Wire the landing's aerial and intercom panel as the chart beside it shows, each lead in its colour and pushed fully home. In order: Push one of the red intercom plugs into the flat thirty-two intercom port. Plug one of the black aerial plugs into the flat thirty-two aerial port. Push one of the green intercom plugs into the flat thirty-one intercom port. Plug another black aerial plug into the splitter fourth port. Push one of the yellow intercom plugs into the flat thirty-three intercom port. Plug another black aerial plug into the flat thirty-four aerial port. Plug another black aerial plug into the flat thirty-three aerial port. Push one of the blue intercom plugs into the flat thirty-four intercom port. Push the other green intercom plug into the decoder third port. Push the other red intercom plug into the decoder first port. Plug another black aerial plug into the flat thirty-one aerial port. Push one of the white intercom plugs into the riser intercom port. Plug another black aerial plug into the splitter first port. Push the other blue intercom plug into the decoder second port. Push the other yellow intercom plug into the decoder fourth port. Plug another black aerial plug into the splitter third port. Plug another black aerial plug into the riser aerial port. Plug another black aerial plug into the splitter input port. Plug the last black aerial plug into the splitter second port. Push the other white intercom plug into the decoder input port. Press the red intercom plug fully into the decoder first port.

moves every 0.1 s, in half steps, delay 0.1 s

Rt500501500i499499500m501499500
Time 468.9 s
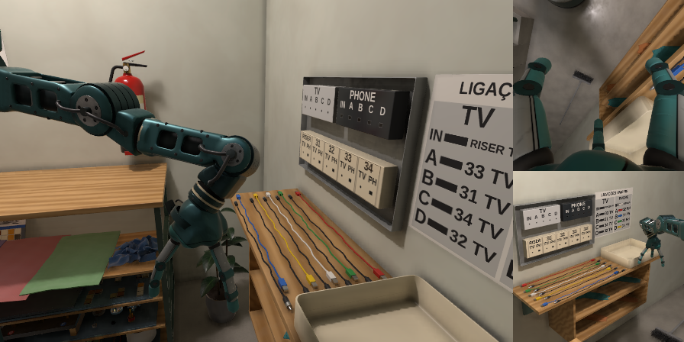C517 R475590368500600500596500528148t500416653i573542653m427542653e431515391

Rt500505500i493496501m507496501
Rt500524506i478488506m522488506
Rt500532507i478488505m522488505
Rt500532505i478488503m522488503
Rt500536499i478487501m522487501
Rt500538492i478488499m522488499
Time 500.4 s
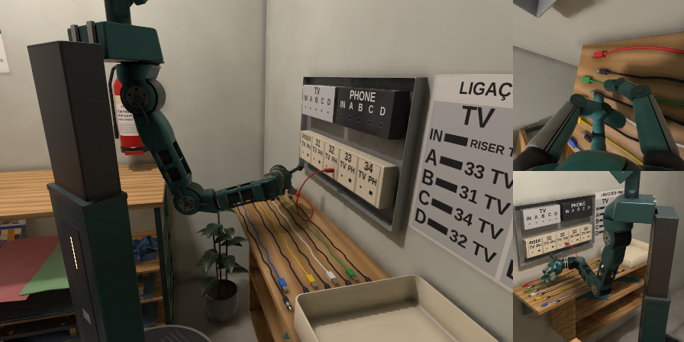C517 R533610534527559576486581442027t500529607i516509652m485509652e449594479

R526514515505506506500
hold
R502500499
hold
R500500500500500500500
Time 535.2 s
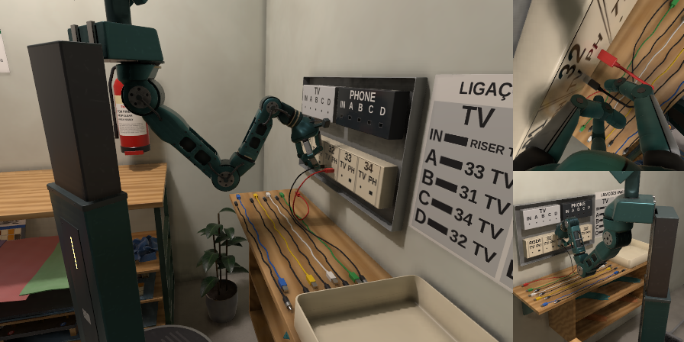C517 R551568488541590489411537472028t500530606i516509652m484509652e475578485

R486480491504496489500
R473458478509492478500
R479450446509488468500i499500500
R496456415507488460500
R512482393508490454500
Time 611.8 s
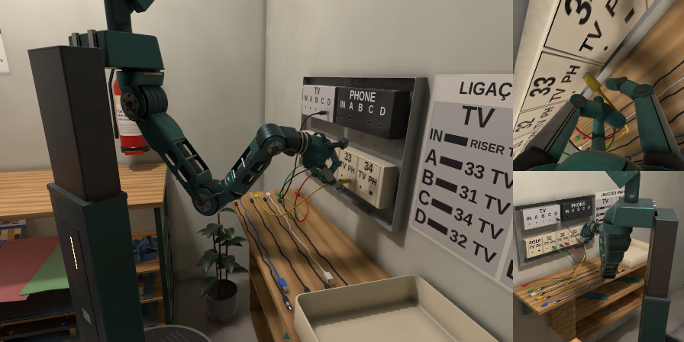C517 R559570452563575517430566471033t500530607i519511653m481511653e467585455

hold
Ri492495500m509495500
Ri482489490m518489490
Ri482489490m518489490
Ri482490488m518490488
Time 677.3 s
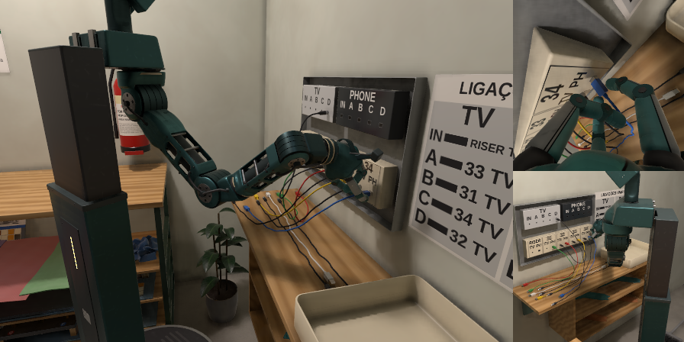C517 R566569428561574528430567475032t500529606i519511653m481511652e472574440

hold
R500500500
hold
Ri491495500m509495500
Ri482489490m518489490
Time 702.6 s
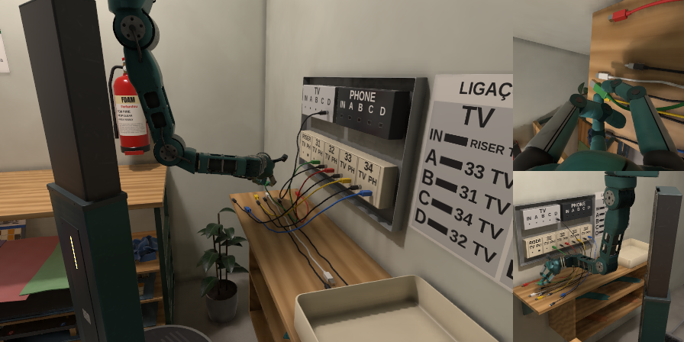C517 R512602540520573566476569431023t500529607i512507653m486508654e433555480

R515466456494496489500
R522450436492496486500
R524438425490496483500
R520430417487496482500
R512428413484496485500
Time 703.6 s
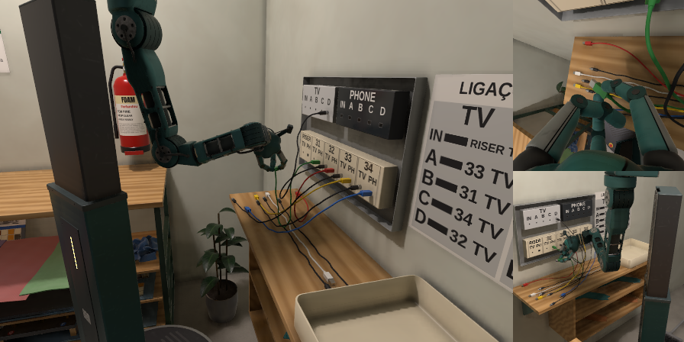C517 R518571500534579550492556418023t500529607i512507653m486508654e437554472

R498422407488516501500
R503424408490520503500
R510428407490526503500
R523428408491532502500
R536430411496536501500
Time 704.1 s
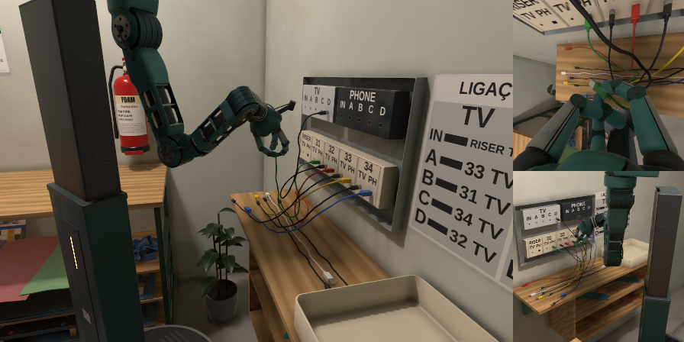C517 R519551475542584535475547416023t500529606i512507653m486508654e445551463

R550434417500540500500
R563440420504546502500
R572448423507548502500
R577454430511550502500
R577458440516550501500
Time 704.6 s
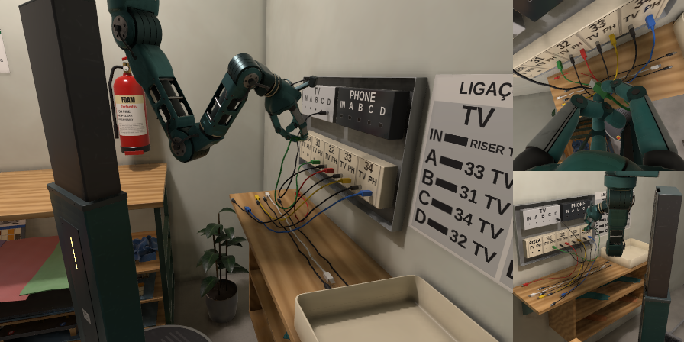C517 R535536453550584519444549433023t500529606i512507653m486508654e458543453

R575460446517550500500
R570466453518548501500
R564472459521546502500
R558476471523542500500
R550482480523538500500
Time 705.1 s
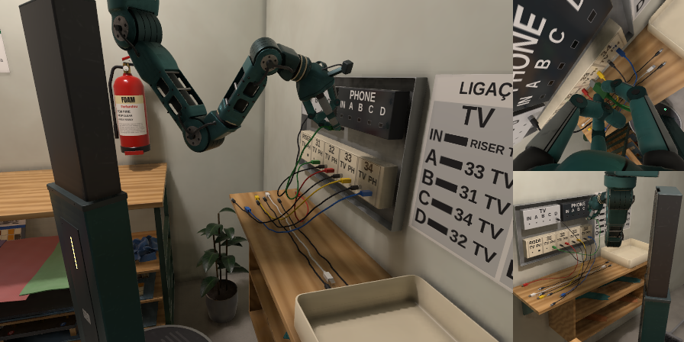C517 R553526439555583512422556473023t500529607i512507653m486508654e468535450

R537488490520528500500
R526494498514520499500
R513496500507512500500
hold
R500500500
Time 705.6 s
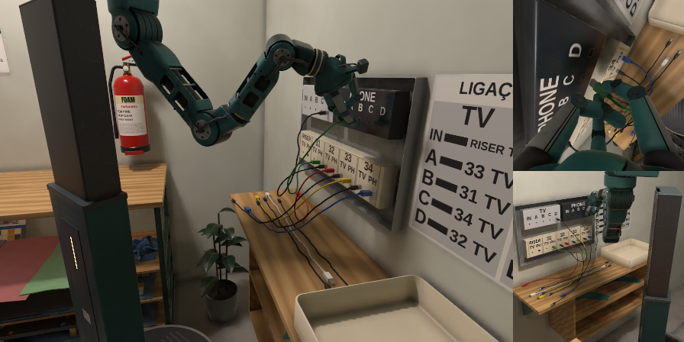C517 R561524437557581512418558497023t500529606i512507653m486508654e471533451

hold
hold
hold
hold
hold
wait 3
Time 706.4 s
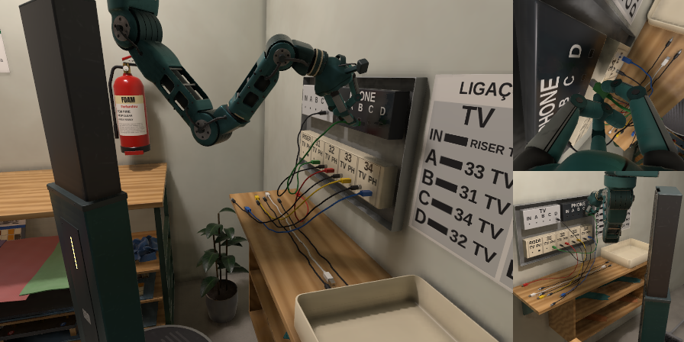C517 R561524437557581512419558496023t500529606i512507653m486508654e471533451

hold
R504500502502498493500
R507500502503496488500
R507500500503496488500
R506498498503496488500
hold
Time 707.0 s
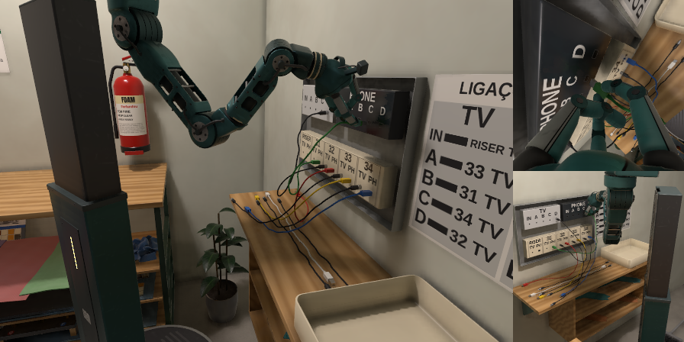C517 R562524437563576515423564496023t500529606i512507653m486508654e468535451

R500500500501498494500
R501500502
R501500502500500500500
hold
hold
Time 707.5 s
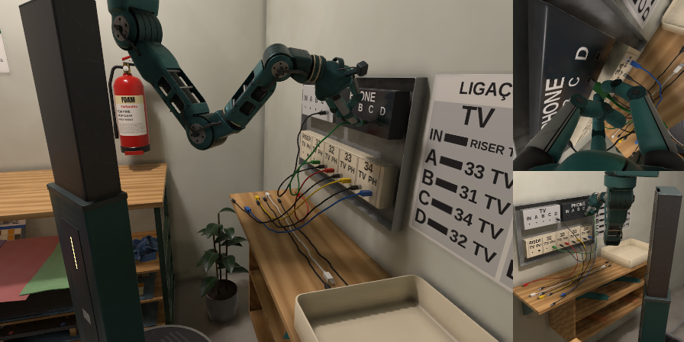C517 R563524437565574516425566495023t500529607i512507653m486508654e468535451

hold
R500500500496500498500
R500498500493500498500
R504498502494500499500
R507498502
R508500501
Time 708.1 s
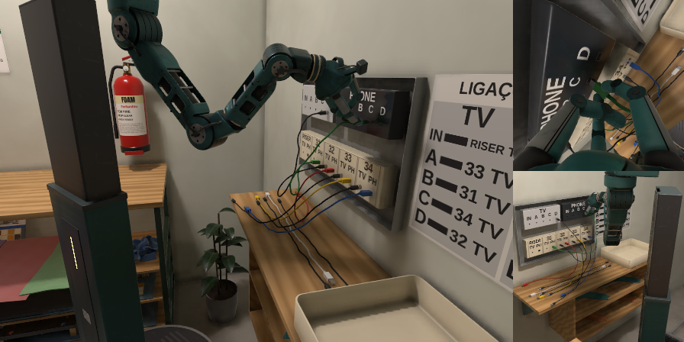C517 R563523437565574513426567493023t500529606i512507653m486508654e468535451

R508502501
R510500503
R510500503
hold
hold
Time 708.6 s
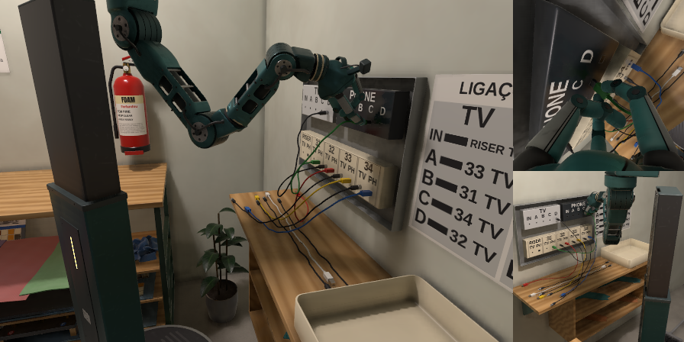C517 R565523437565575513426566493023t500529606i512507652m486508654e469534451

hold
hold
R504500502
R498500501
R492502499
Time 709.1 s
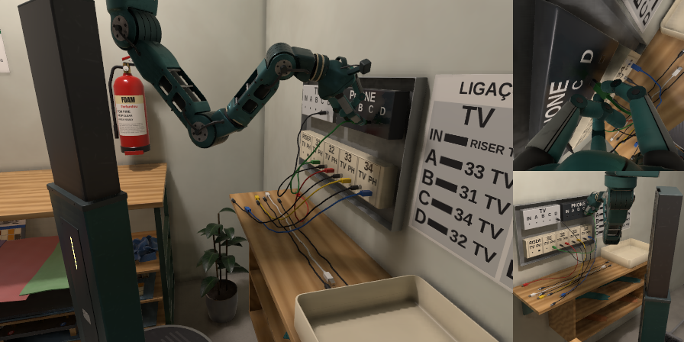C517 R565523437565575513426566493023t500529607i512507652m486508654e469535451

R488502497
R484500495
R484496495
R489498498
hold
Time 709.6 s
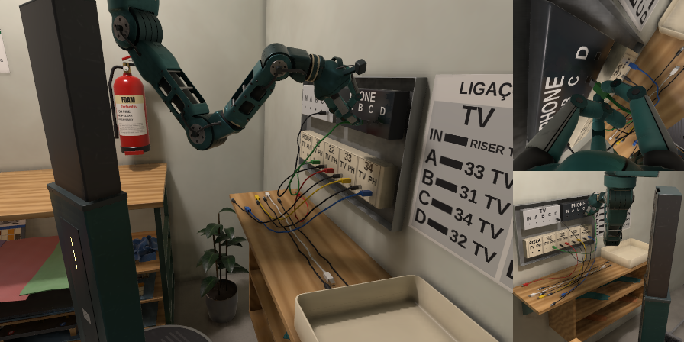C517 R561523436566574513426567493023t500529606i512507652m486508654e467536451

hold
hold
hold
hold
hold
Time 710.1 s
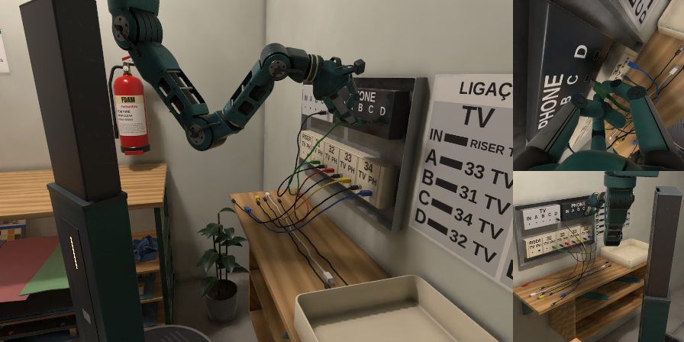C517 R561524437565574513426567493023t500529606i512507652m486508654e467536451

R498498501
hold
hold
R500500500
hold
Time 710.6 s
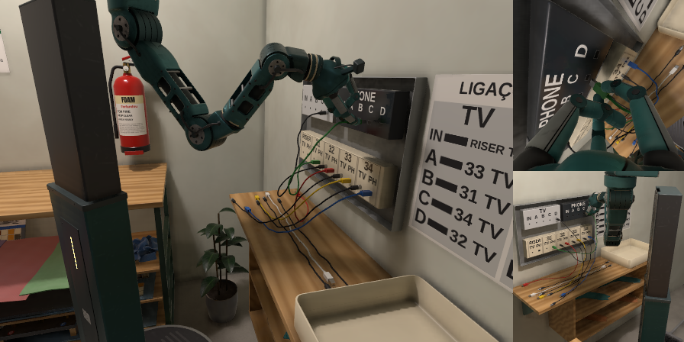C517 R561523437565574513426567493023t500529607i512507652m486508654e467536451

hold
R503500500503500500500
R507500500505500504500
R510502500507498502500
R508502501507498502500
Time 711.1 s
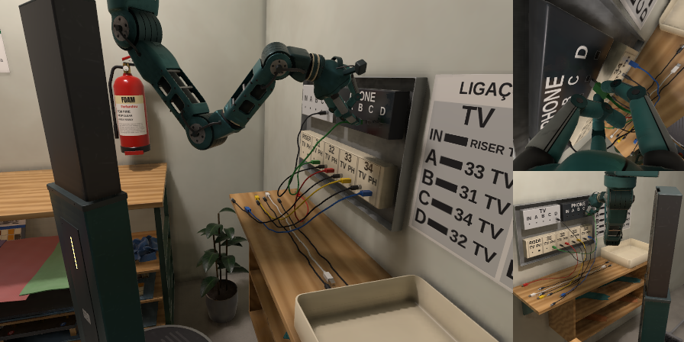C517 R563523437564575516425566495023t500529606i512507652m486508654e468535450

R507502502
R507500502
R508498504
R510498503
R510498503
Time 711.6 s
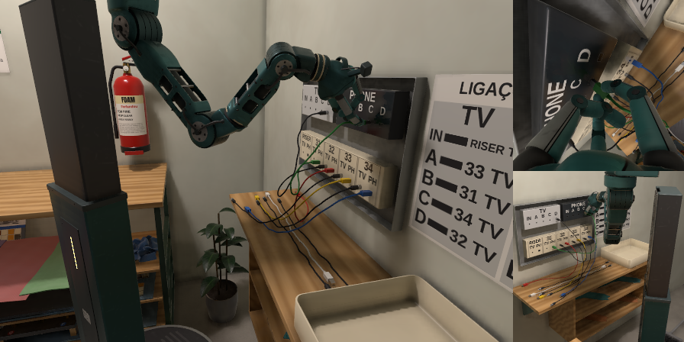C517 R565524437564575518424565496023t500529607i512507652m486508654e469534450

R508500501
R506500501
hold
hold
hold
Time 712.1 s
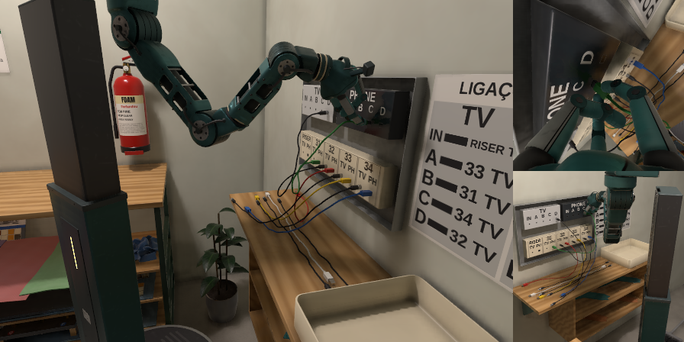C517 R565524438564575518424565496023t500529607i512507652m486508654e470533450

R507500502
R510500503
R512500503
R512502503
hold
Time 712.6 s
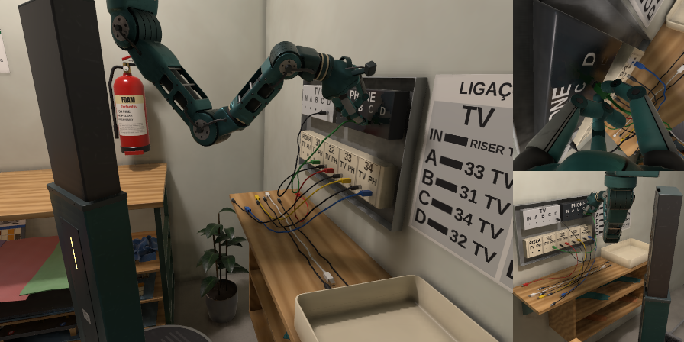C517 R566523438564575518424565496023t500529606i512507652m486508654e471533450

hold
Ri502501499m496502500
Ri509505499m489506500
Rm491505499
Ri510505500m492505500
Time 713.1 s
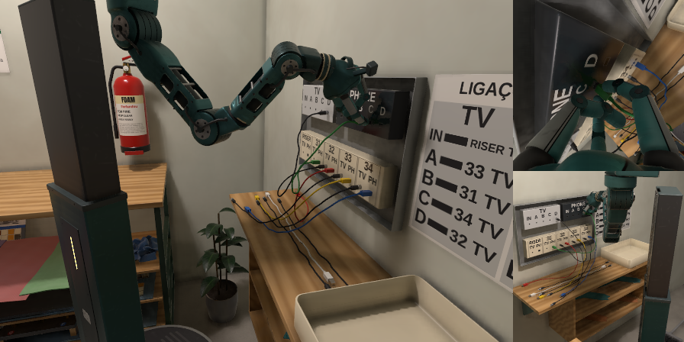C517 R568524438564575518424565496033t500529607i517510651m478512654e471532451

Ri502501501m499500499
R497498500i498499501m502499499
Ri496498501m504498499
hold
hold
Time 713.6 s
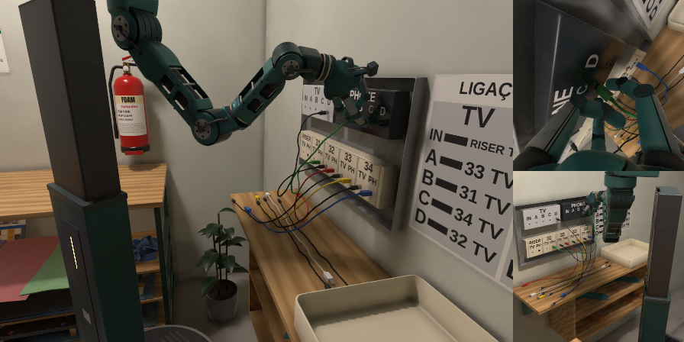C517 R568524438564575518424565496033t500529606i518510652m479512653e471532451

hold
hold
R486500498
R475504496
R469510496
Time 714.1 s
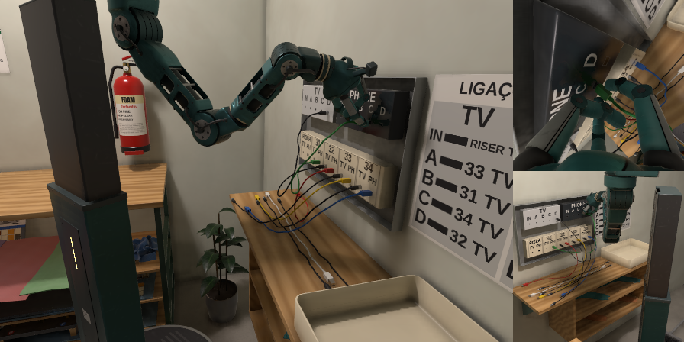C517 R566524438564575518425565496032t500529606i518510652m480512653e470534451

R475514496
R486512498
hold
R500500500
hold
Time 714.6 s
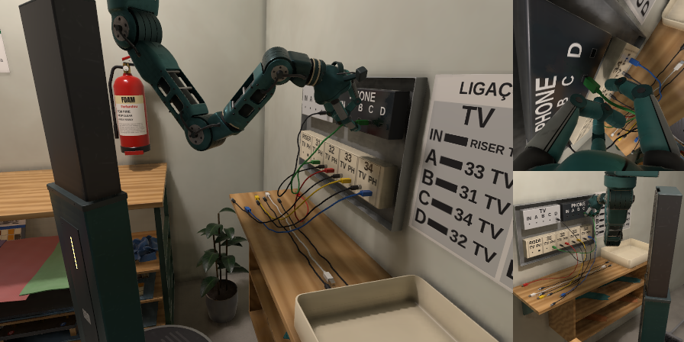C517 R562526437564575518424565496032t500529607i518510652m480512653e467536451

Ri491495500m508495500
Ri482489489m518490491
Ri482489489m518489490
Ri482490488m518490489
Ri483490487m517490488
Rm517490488
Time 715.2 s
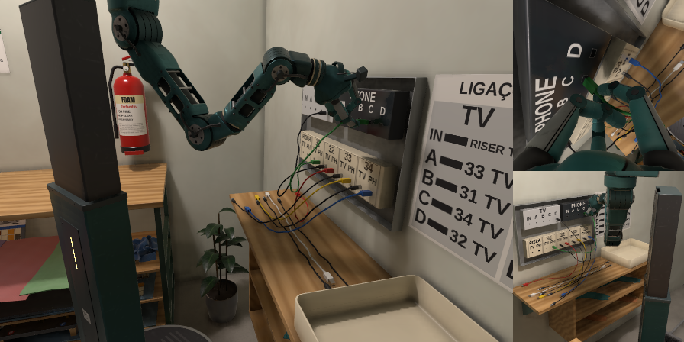C517 R562526437564575518424565496016t500529607i506504648m490506649e467536451

Rt500500499
Rt500500498
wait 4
R505504504
R510508507
R517508510
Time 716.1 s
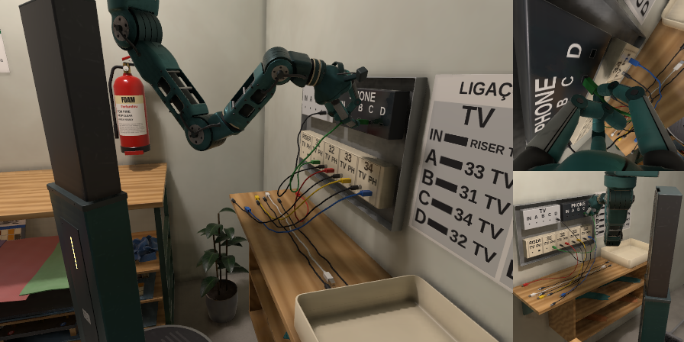C517 R562527437564575518424565496015t500529605i506503647m490506648e467536451

R522506509
R524504509
R524504509
R523504510
R526504511
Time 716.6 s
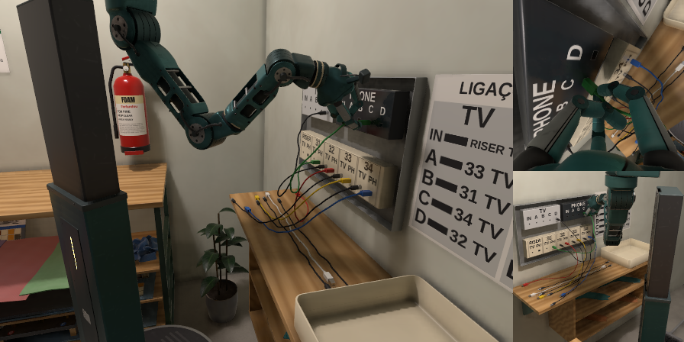C517 R564527438564575517424565496015t500529605i506503647m490505648e468535452

Rt500500501
hold
Rt500500502
hold
hold
R517500510
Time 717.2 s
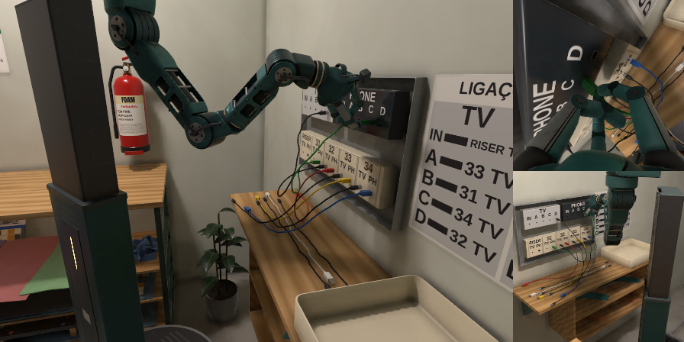C517 R564527438564575517424565496015t500529607i506503647m490506648e468535452

R510498507
R505496504
R501494504
hold
R501496504t500500499
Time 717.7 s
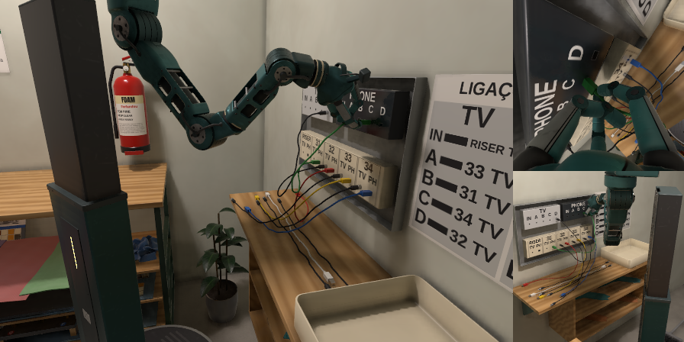C517 R564527438564575517424565495015t500529607i506503647m490505648e468536451

hold
hold
Rt500500501i502501500m501500497
Ri510506501m491505499
Ri509505499
Rt500500498i509505498m491505498
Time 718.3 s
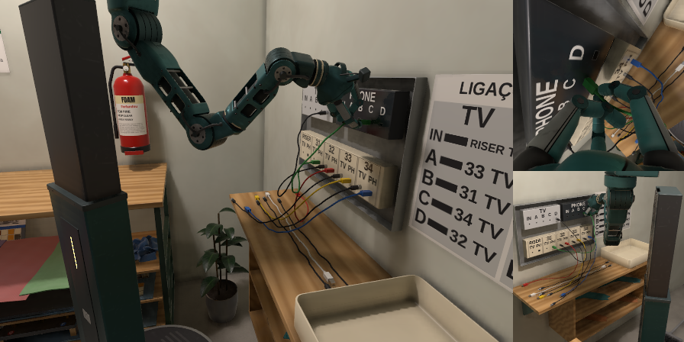C517 R564526438564575518425565496022t500529607i511506647m487508647e468535451

Ri507504503m496502502
Ri502501504m501499503
Ri497498503m506497503
Rt500500501i497498503m505497503
Rm502499503
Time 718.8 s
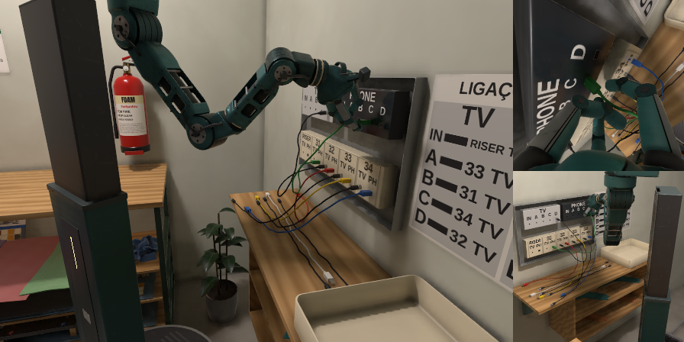C517 R564526438564575518424565496028t500530605i516509650m484509649e468535451

Rt500500502i500500502
Rt500500501
R500500500
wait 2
R482478496494496495500
R460460497484490489500
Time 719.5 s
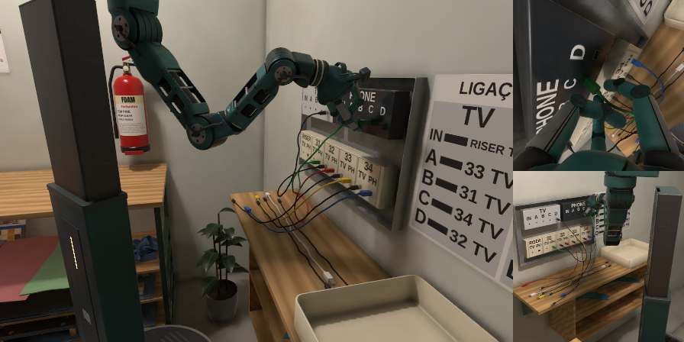C517 R563525438565574517425566494027t500530606i516509652m485509652e467536451

R434460512477480490500
R418478534476470491500
R414512552480466500500
R421546564486464508500
R430572567491464514500
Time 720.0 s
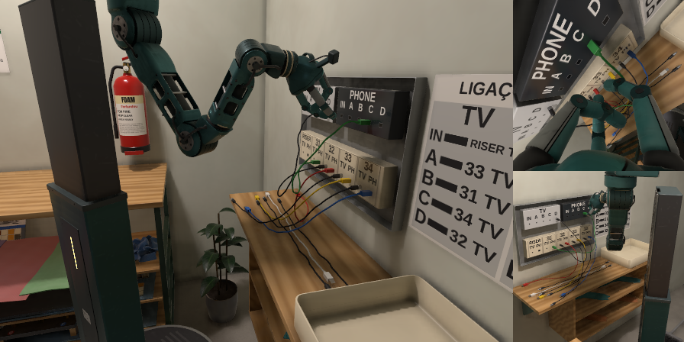C517 R543524447563575519434565464027t500530606i516509652m485509652e458542452

R436584565495466516500
R437586562499468518500
R436584561499468518500
R436582561500466517500
R437582562500466517500
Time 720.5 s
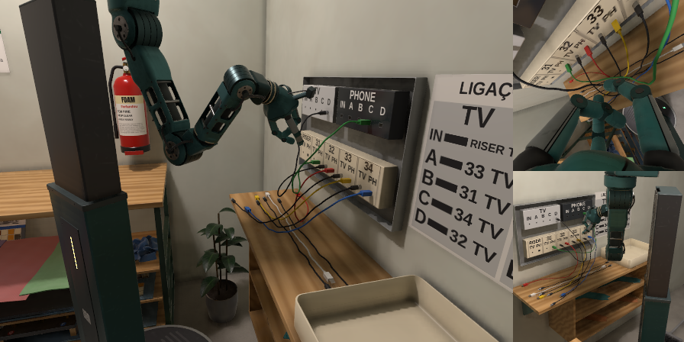C517 R526546464544584533439555443027t500530606i516509652m485509652e446550461

R439580566502464516500
R442576569505462514500
R444574572507460510500
R443572578508460507500
R444572579509460506500
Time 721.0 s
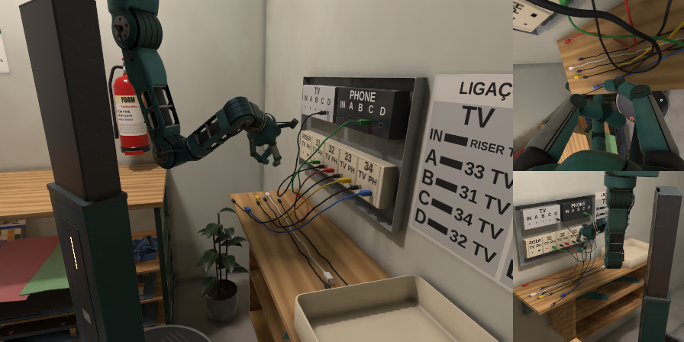C517 R510566484521585548456552426027t500530606i516509652m485509652e436554469

R444570579512460503500
R447568580516460501500
R450568580517462500500
R448570581516466498500
R446572581518468497500
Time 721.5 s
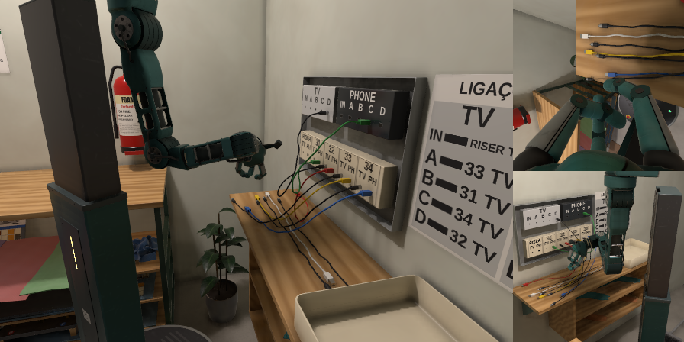C517 R495585506501578562483561423027t500530606i516509652m485509652e428556475

R448574577516472495500
R451578572515476494500
R456584561510482493500
R460582547506488491500
R470568533503492490500
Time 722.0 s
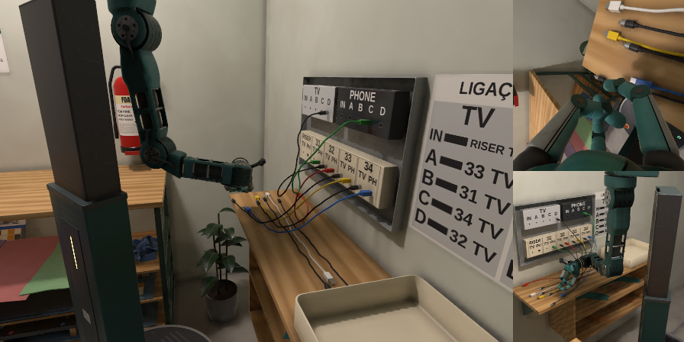C517 R482606523493571570502570429027t500530606i516509652m485509652e425556477

R478552521500494493500
R488528511498498494500
hold
R500500500500500500500
hold
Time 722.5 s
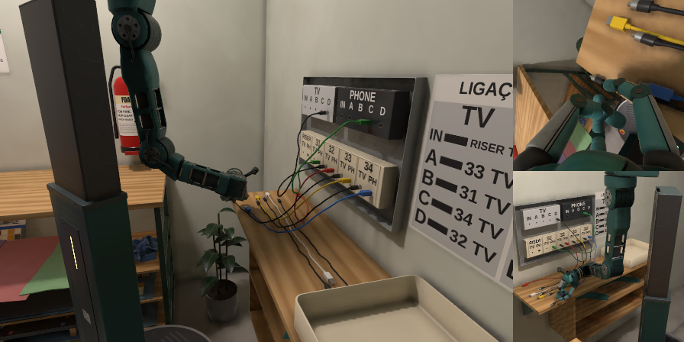C517 R480613527494572569506570429027t500530606i516509652m485509652e424556477

hold
hold
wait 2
R502500499
hold
hold
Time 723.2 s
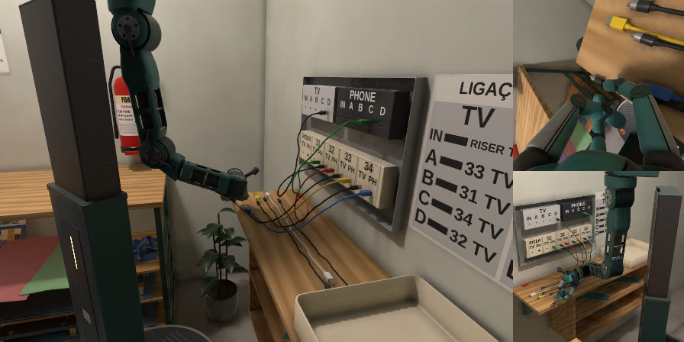C517 R480613526494572570506570429027t500530606i516509652m485509652e425556477

hold
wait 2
Re496508501
R500498500e491518502
Re488526501
Re488530501
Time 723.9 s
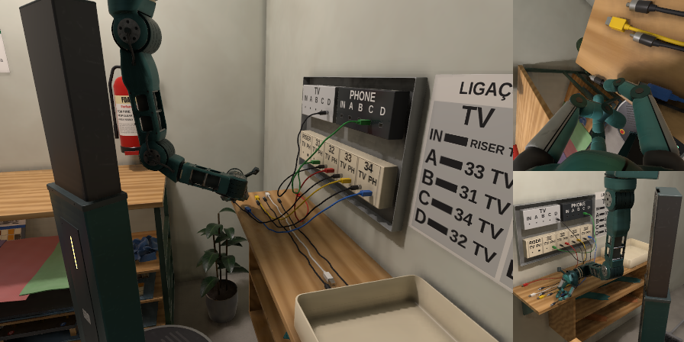C517 R480613526494572569506570429027t500530606i516509652m485509652e423560477

Re487536500
Re488540501
Re488542501
Re490542500
Re491542502
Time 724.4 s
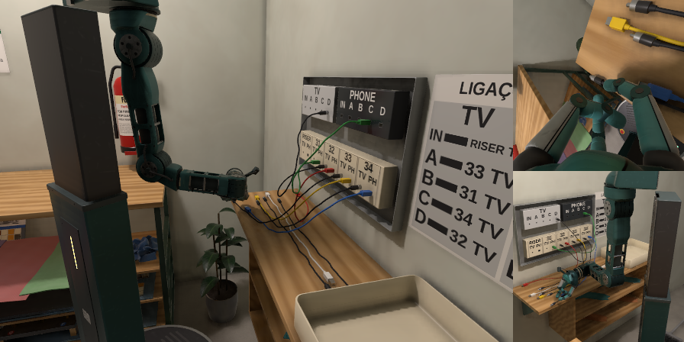C517 R480612526494572569506570428027t500530606i516509652m485509652e420570478

Re493542500
Re496540501
Re497536500
Re497532500
R500502503e498526501
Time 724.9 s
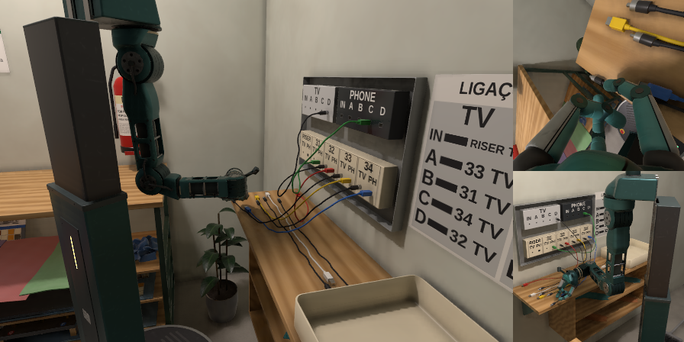C517 R480612526494572569506570428027t500530606i516509652m485509652e419580478

Re500520500
R500502500
hold
hold
hold
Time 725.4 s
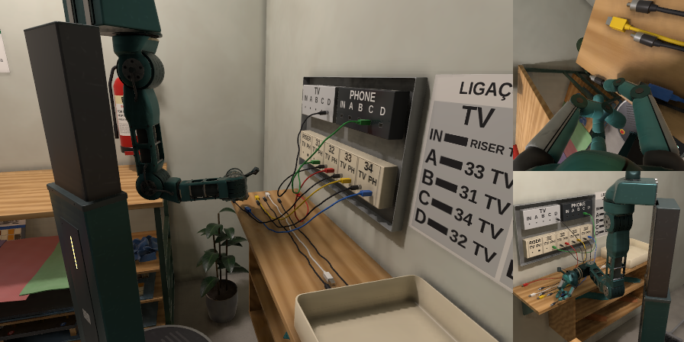C517 R480613526494572569506570429027t500530606i516509652m485509652e419582478

R501504512
R502508523499498498500
R502518523
R501526514
R499528506
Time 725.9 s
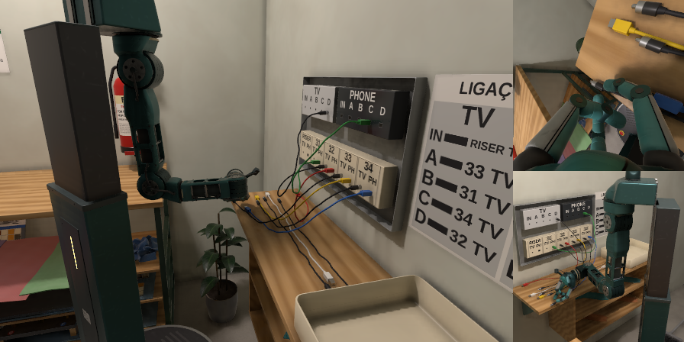C517 R480616530493572569507569428027t500530606i516509652m485509652e419582478

R498524501
R500514500
hold
Ri502501502
Ri504502503
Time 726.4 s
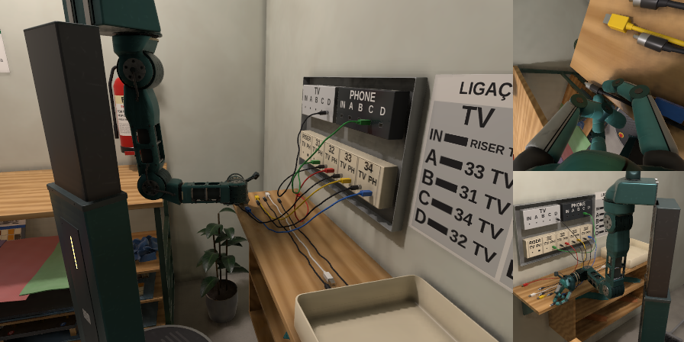C517 R480619531494572569508570429025t500530606i514508651m485509652e420582478

Ri506503504
Ri503502503m510494499
Ri493496500m516491491
Ri482490488m517490490
Ri483490488m513492490
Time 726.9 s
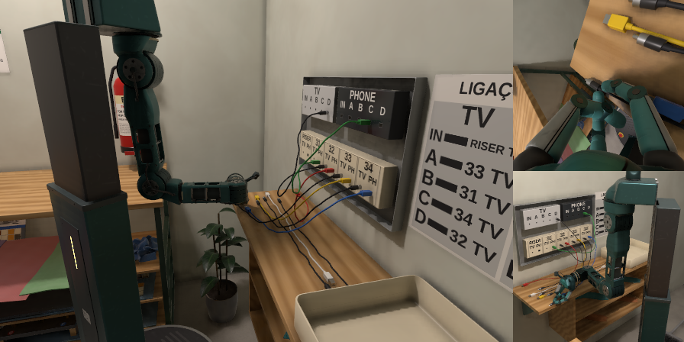C517 R480619531494572569507569428016t500530606i510506652m494503649e420582478

Rm517490487
Ri487493491
Rt500500499
Rt500499498
hold
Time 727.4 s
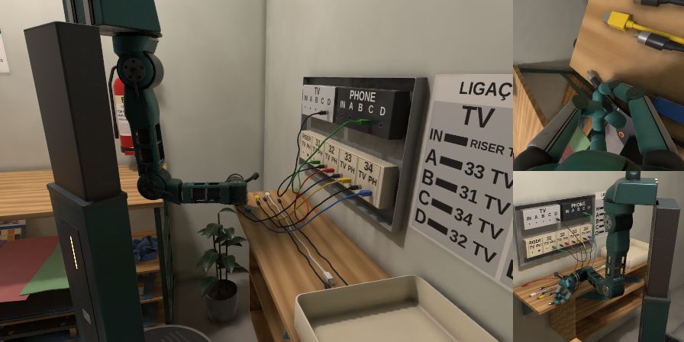C517 R480619531493572569507569428014t500529605i509505650m494503648e420582478

Ri488493492
hold
hold
hold
R500490500
R501480502
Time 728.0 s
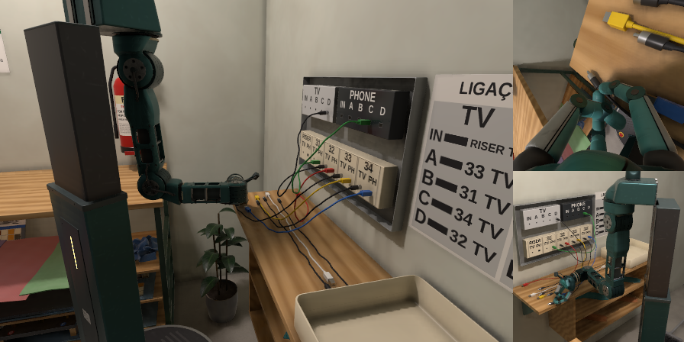C517 R480619531494572569507569428013t500529605i509505650m494503648e419582478

R505470506500498500500
R510464513500496500500
R517464522500492500500
R523470530501488502500
R525482536501484502500
